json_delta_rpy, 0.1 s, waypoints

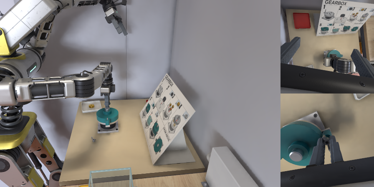R 423 112 106, 0 0 -100, 15 99 0, 13. L 519 241 474, 45 -36 -81, -32 -92 24, 110. Base. Camera 455 -898 655, 13 89 -43, 99 -14 3

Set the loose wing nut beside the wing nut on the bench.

{"right": {"position": {"x": 0.0, "y": 0.0, "z": 2.0}, "rotation": {"roll": 0.0, "pitch": 0.0, "yaw": 13.5}, "grip": 0.00}, "left": {"position": {"x": -0.2, "y": 0.2, "z": -0.3}}, "base": {"forward": -0.7, "left": 0.0, "turn_left": 0.0}}
